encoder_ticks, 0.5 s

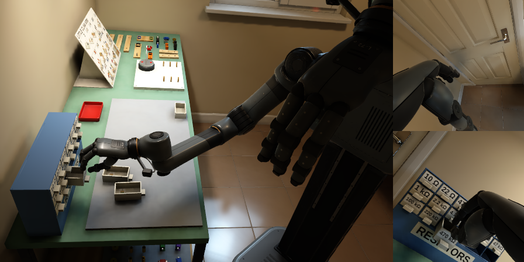R joints 11 25 -2 77 -47 -36 77, 679 -481 138, 54 -38 -75, 61 -44 66, 6, tips 17 37 123, 25 59 124, 6 59 124, -14 42 57. L joints 106 52 -58 90 81 -98 61, 603 60 581, 0 0 -100, -100 0 0, 96, tips 17 13 122, 29 -106 123, 6 -107 125, -18 -107 121. Torso joints 701. Camera 923 182 812, -57 -55 -61, -75 65 11
2178,2337,2024,2924,1517,1637,2922,6,17,37,123,25,59,124,6,59,124,-14,42,57,3258,2636,1387,3077,2964,933,2736,96,17,13,122,29,-106,123,6,-107,125,-18,-107,121,701

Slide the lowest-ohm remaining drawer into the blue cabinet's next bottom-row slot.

2117,2304,2023,2863,1205,1683,3217,16,16,31,123,25,63,125,6,62,125,-13,41,67,3258,2635,1387,3075,2963,934,2736,96,17,13,122,29,-106,123,6,-107,125,-18,-107,121,701
